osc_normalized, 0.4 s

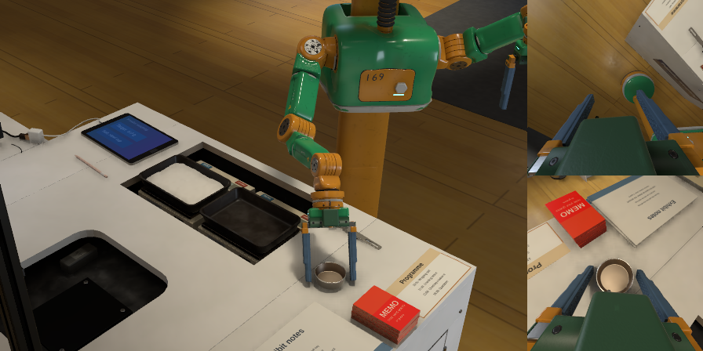R 591 -188 17, 64 0 -77, 0 -100 0, 80. L 346 253 277, 0 0 -100, 0 -100 0, 80. Camera 1636 -382 953, -83 4 -55, 5 100 0

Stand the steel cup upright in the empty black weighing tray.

[0.000, 0.003, -0.003, 0.000, 0.000, 0.000, -0.75, 0.000, 0.000, 0.000, 0.000, 0.000, 0.000, -1.00]
